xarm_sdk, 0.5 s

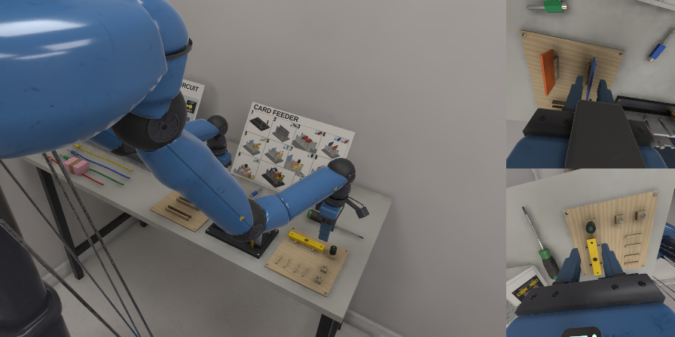R 548 -415 92, 0 0 -100, -100 0 0, 40. L 606 31 63, 0 0 -100, 0 -100 0, 30. Base. Camera -264 -582 855, 73 39 -57, 50 -86 5
right.set_servo_cartesian([547.7, -414.7, 91.6, -180.0, 0.0, -90.1])
right.set_gripper_position(365)
left.set_servo_cartesian([606.3, 31.0, 63.0, 179.9, 0.0, -0.2])
left.set_gripper_position(268)
base.move(0.0, 0.0, 0.0)

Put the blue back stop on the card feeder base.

right.set_servo_cartesian([547.7, -414.8, 91.5, -180.0, 0.0, -90.1])
left.set_servo_cartesian([606.9, 30.9, 51.4, 179.9, -0.1, -0.2])
base.move(0.1, -0.2, 0.0)
